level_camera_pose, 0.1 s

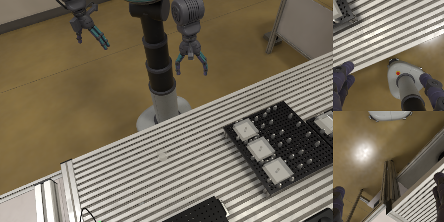R -270 423 591, 0 100 0, 93 0 -37, 83, tips 0 -50 96, 8 49 97, -8 49 97. L 26 470 487, 3 98 -18, -99 5 9, 65, tips 0 37 98, 8 -39 99, -8 -39 99. Camera 679, -8 80 59, 100 10 0
R433606398500600500593500463083t500500500i500500500m500500500 L507617372503598482401505509065t500500500i500500500m500500500

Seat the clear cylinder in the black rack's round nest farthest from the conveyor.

R432606398500600500593500463083 L500623363505597476400505500068t500498500i500501500m500501500
